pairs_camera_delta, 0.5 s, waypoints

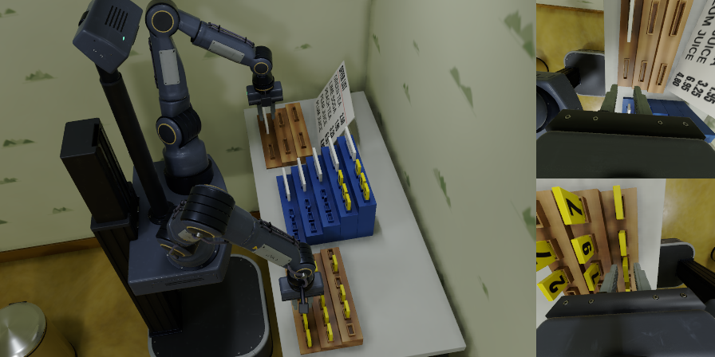R 94 343 1440, 8 65 76, -99 15 -3, 28. L -3 -210 1754, 8 65 75, 99 -15 3, 28. Base. Camera 1370, -8 -65 -75

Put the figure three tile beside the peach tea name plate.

R: position x=+0 y=+4 z=+5 rotation rx=+0.0 ry=+0.0 rz=+0.2 | L: position x=+0 y=+0 z=+1 rotation rx=-0.2 ry=+0.0 rz=-0.7 | base forward=+0 left=+0 turn_left=+0.0
